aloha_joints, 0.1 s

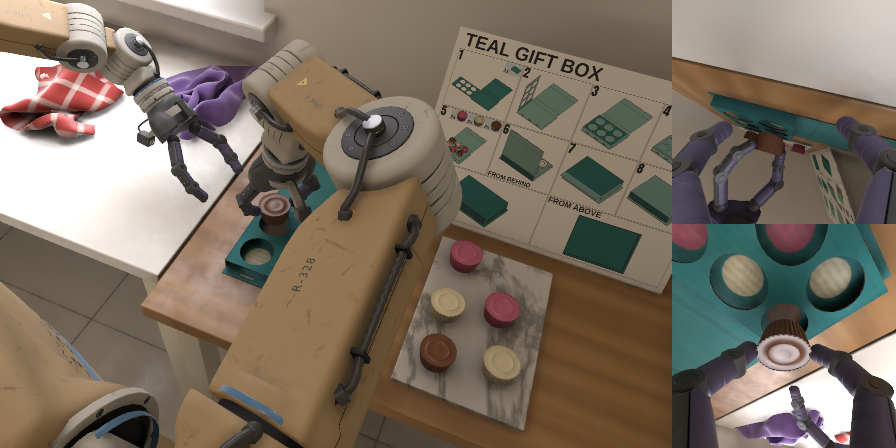R joints 104 -2 -112 71 -55 12 24, 485 -3 65, 18 25 -95, -81 59 0, 44, tips 0 -31 146, 0 30 146. L joints 92 26 -128 63 -8 51 -3, 495 118 43, -7 -78 -62, 94 15 -30, 93, tips 0 55 146, 0 -55 147. Torso joints 443. Base. Camera 17 -355 710, 58 30 -76, 53 -85 6
[1.609, 0.461, -2.234, 1.103, -0.132, 0.885, -0.048, 0.74, 0.000, 0.055, 0.146, 0.000, -0.055, 0.147, 1.812, -0.030, -1.960, 1.242, -0.955, 0.203, 0.417, 0.35, 0.000, -0.031, 0.146, 0.000, 0.030, 0.146, 0.443, 0.000, 0.000, 0.000]

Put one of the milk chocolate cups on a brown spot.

[1.609, 0.461, -2.234, 1.102, -0.132, 0.885, -0.048, 0.74, 0.000, 0.056, 0.147, 0.000, -0.055, 0.147, 1.798, -0.027, -1.964, 1.248, -0.947, 0.188, 0.416, 0.24, 0.000, -0.025, 0.145, 0.000, 0.022, 0.145, 0.443, 0.000, 0.000, 0.000]
